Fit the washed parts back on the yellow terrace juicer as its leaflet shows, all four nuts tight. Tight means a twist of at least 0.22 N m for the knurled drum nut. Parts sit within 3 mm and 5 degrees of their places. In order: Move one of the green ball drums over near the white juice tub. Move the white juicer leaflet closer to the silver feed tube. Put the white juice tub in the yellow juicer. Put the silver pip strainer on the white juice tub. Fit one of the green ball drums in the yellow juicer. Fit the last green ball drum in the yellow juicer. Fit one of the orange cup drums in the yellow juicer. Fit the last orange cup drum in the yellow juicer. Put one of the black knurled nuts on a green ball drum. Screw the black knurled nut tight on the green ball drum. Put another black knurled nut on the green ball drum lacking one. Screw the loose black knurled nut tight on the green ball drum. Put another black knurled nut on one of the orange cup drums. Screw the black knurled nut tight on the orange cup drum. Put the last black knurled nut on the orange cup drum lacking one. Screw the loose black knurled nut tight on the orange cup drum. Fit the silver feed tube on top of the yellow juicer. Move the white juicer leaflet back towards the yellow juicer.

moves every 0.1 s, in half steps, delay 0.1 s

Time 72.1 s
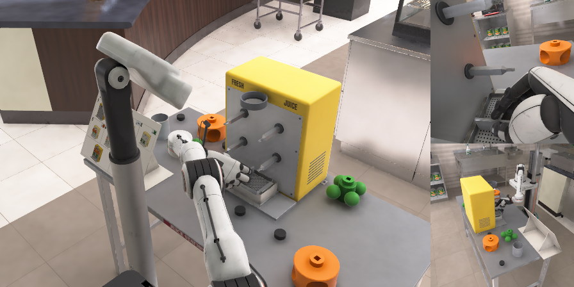C534 R524754580553570549568500427001t521554677i534576678m509577678r485561579l469559572e490680476

R507498505504500495500
R507496505504500495500
R507498505504500495500
R507498505504502495500
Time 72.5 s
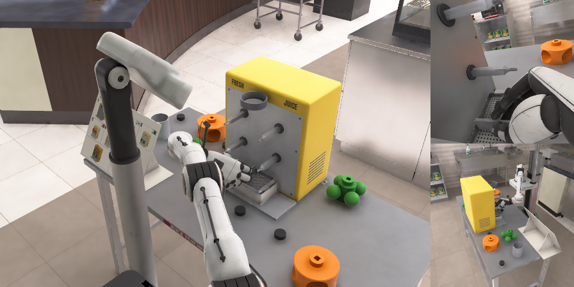C534 R526755582555567550568499426001t521554677i534575678m509577678r485561579l469559572e490683477

R507498505504502495500
R507498505504500495500
R509498505504500495500
R506500502504500495500
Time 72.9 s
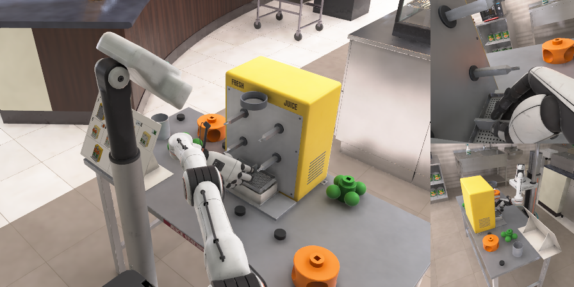C534 R528755584558564551567499426001t521554677i534575678m509577678r485561579l469559572e490687478

R503504499
R499504497
R498504495
R495504492
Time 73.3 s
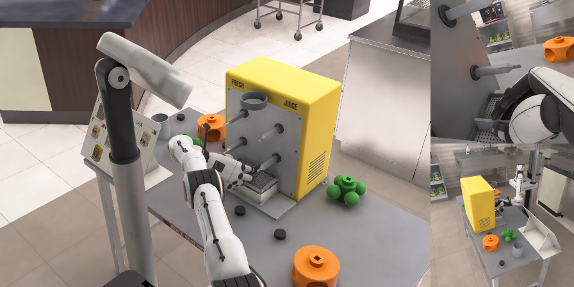C534 R528756584559562552567499426001t521554677i534575678m509577678r485561579l469559572e490689478

R497502492497500503500
R500500496493500506500
R504500500493500508500
R504502501493500508500
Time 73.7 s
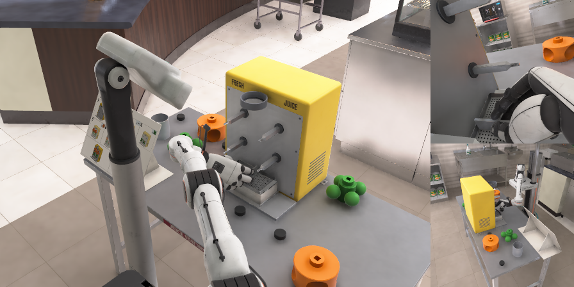C534 R528757584557565550567498426001t521554677i534575678m509577678r485561579l469559572e490690478

R503504499
R501506498
R501508496
R501508496
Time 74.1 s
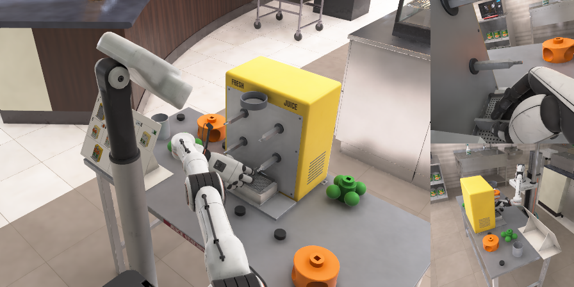C534 R528759584555568548567498426001t521554677i534575678m509577678r485561579l469559572e491693478

hold
R500496496
R501496496
hold
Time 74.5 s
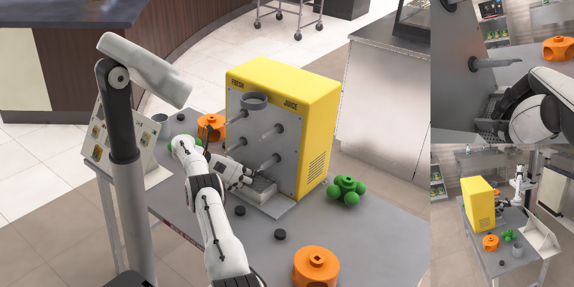C534 R528760584555568548567498426001t521554677i534576678m509577678r485561579l469559572e491693478

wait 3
Rt502512496m500495498
R501498498t501505498i499496498m500498499
Rt500499500i500501500m500501500
hold
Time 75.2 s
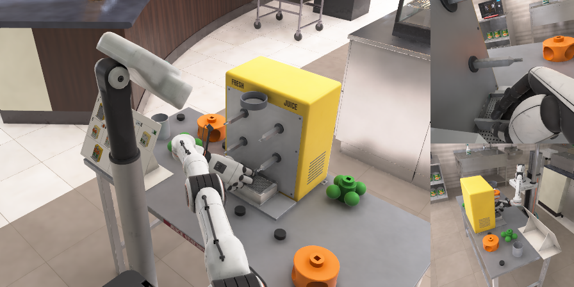C534 R528760584555568548567498426003t521553677i534576678m509578678r485561579l469559572e491693478

Rt500499500i500502500m500502500
Rt500498500i500502500m500502500
Rt500496500i500504500m500504500
Rt500491500i500511500m500509500r500500504l501498505
Rt500487500i500515500m500514500r500498505l500498504
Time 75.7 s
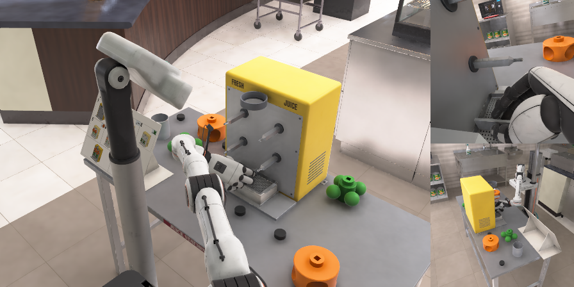C534 R528760584555568548567498426011t521549677i534580678m509582678r485561580l469559572e491694478

Rt500485500i500517500m500516500r500497510l501497508
Rt500484500i500517500m500517500r500499506l500499505
Rr500501505l500500504
Rr500500503l501500502
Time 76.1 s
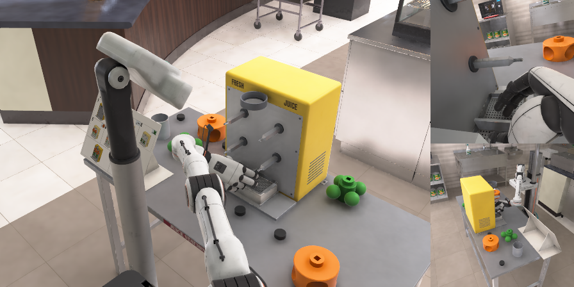C534 R528760584555568548567498426051t521530677i534602678m509602678r486558589l469556581e491694478

Rr500499504l501500502
Rr500499502l501500502
Rr500499502l501500502
R500496496
R484488485t500501500l500499501
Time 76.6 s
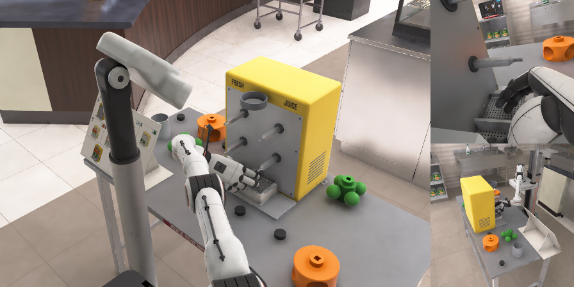C534 R528760584555568548567498426057t521527677i534605678m509605678r486557594l470556584e491693478

R462474466
R443458448499500502500
R436448437497500507500
R444428440494498515500l501500500
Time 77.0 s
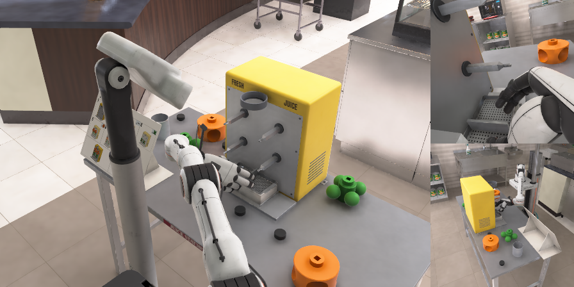C534 R519754577554569549568499426057t521527677i534605678m509606678r486557594l469555585e486674474

R458408454492496521500
R471390470490494526500
R482388480490492531500
R491384486492488531500
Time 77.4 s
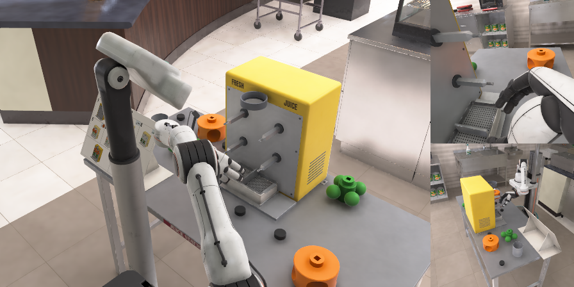C534 R510735568540578547571506430057t521527677i534605678m509606678r486557594l470555585e488650464

R493384484493484529500
R496386481494482526500
R501386481496480522500
R507386477497478518500
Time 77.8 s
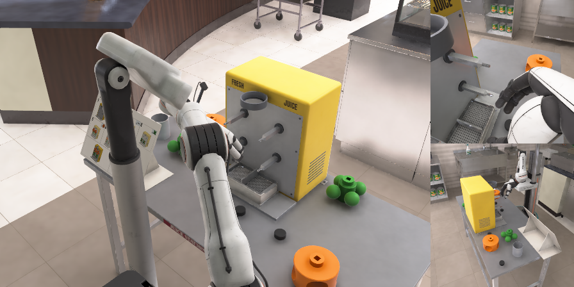C534 R507711565517586548577519439057t521527677i534605678m509606678r486557594l470555585e495634451

R512388475496476516500
R520392476496472511500
R529394475498472506500
R544398476496470500500
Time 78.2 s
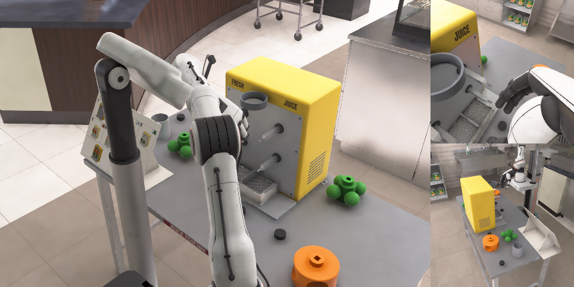C534 R510688560499588547585526454057t521527677i534605678m509606678r486557594l470555585e501623438

R553404480493468497500
R567412487492468493500
R578420493489468489500
R586428499488468487500
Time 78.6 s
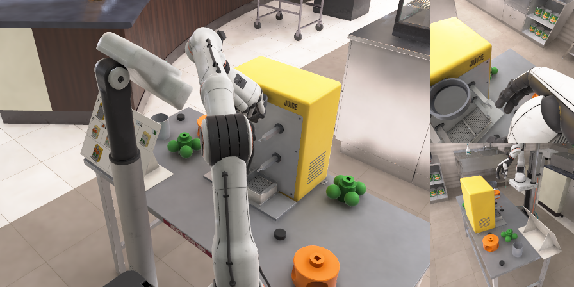C534 R522668556491591541595521475057t521527677i534605678m509606678r486557594l470555585e507619432

R593440504485468488500
R600452508485468488500
R607460511483466487500
R607476511483466489500
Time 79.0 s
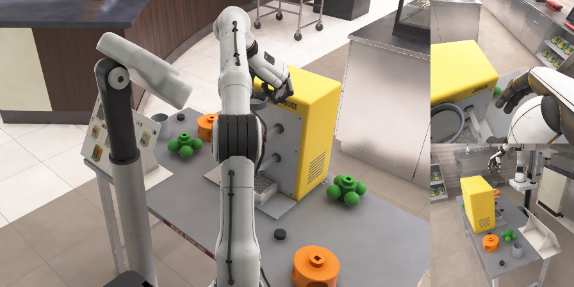C534 R542656557490596527599511498057t521527677i534605678m509606678r486557594l470555585e513622437

R608486514484464492500
R613498513483460494500
R611508513485456494500
R606522515487454495500
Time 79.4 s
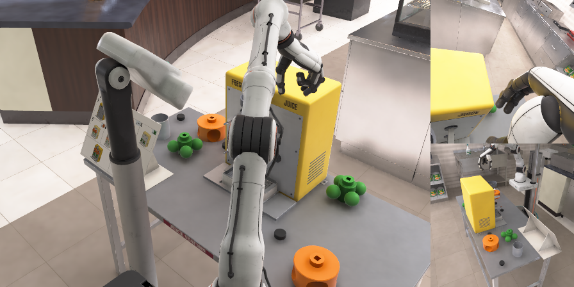C534 R566654559490599510596508526057t521527677i534605678m509606678r486557594l470555585e524630447

R604532514489454496500
R601546515491452496500
R594554517493452495500
R585564518497454497500
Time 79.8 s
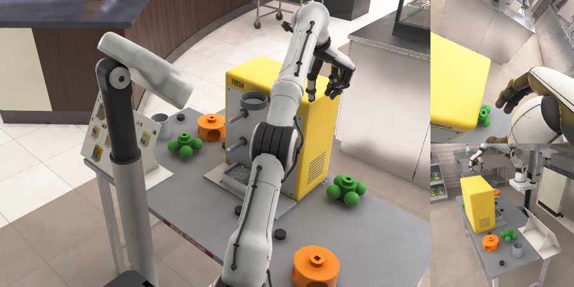C534 R588662562492600496581509558057t521527677i534605678m509606678r486557594l470555585e537641455

R578574519499454497500
R569582520501456498500
R562588522503460499500
R556594522503462499500
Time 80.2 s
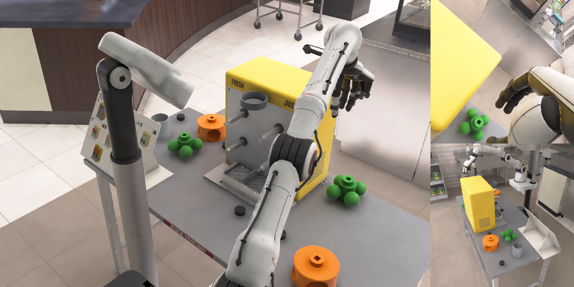C534 R604679566496599490556510582057t521527677i534605678m509606678r486557594l470555585e548652458

R548596521504466500500
R541602520506468500500
R535602520508472501500
R531604519510476502500
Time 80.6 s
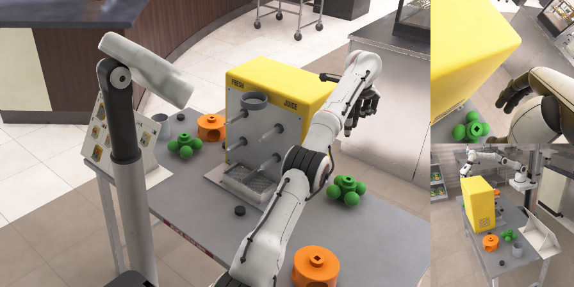C534 R615700570499600491533509594057t521527677i534605678m509606678r486557594l470555585e555661459

R526608516510478502500
R523612513510480502500
R519610512511482500500
R517604506508488501500
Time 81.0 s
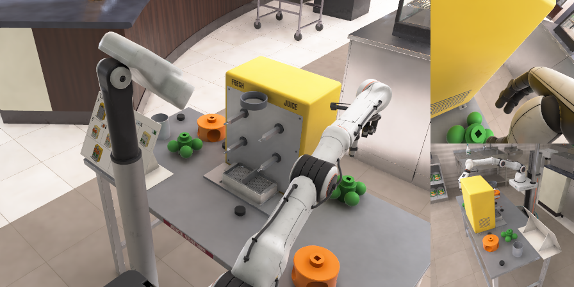C534 R621723574500600496517504598057t521527677i534605678m509606678r486557594l470555585e560668459

R510592502506494500500
R504574501506496500500
R500554500
R499532497
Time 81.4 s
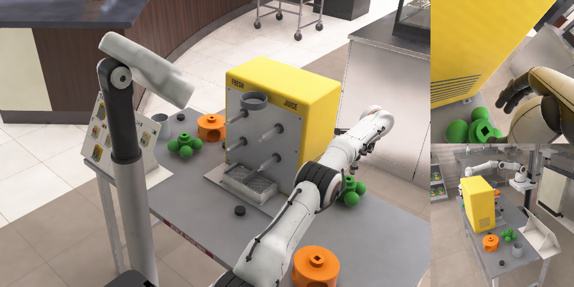C534 R623741575500600499511500599057t521527677i534605678m509606678r486557594l470555585e562671459

hold
R498498499
hold
R499500497
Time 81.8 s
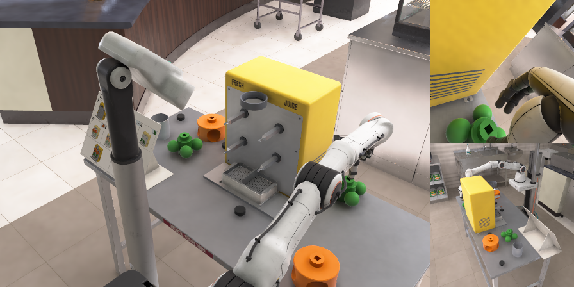C534 R623744575500600500512500599057t521527677i534605678m509606678r486557594l470555585e562671459

hold
hold
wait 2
R498524493500496500500
R498548489500494500500
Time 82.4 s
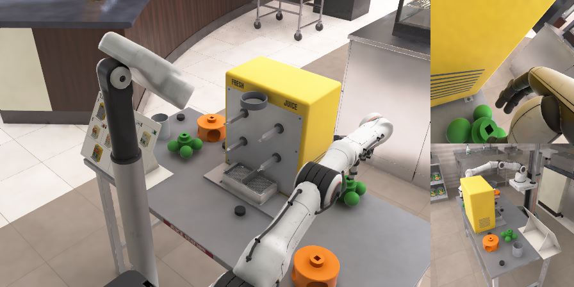C534 R623746575500600500510500599057t521527677i534605678m509606678r486557594l470555585e562672459

R500556489
R500540496500498500500
R499520497
hold
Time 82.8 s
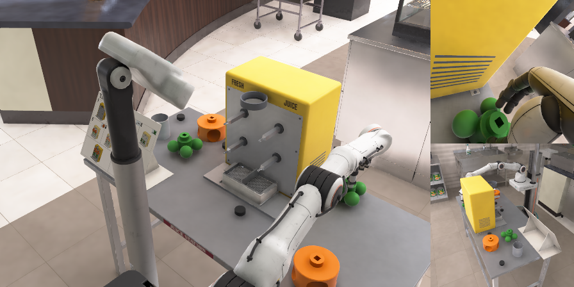C534 R623756574500600499508501600057t521527677i534605678m509606678r486557594l470555585e563675459

hold
hold
Rt500503500i500497500m500497500
Rt500505500i500495500m500495500
Rt500505500i500495500m500495500
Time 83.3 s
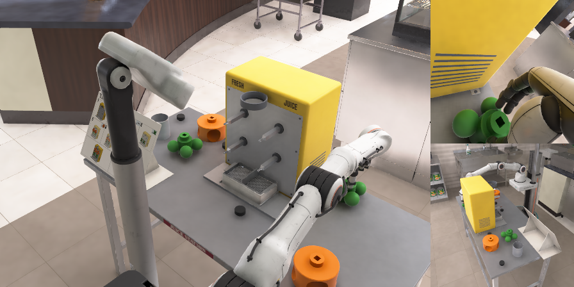C534 R623755574500600500508500600051t521530677i534602678m509603678r486557594l470555585e563675459

Rt500505500i500495500m500495500
Rt500504500i500495500m499500500
Rt500504500i500495500
Rt500499500i500495500
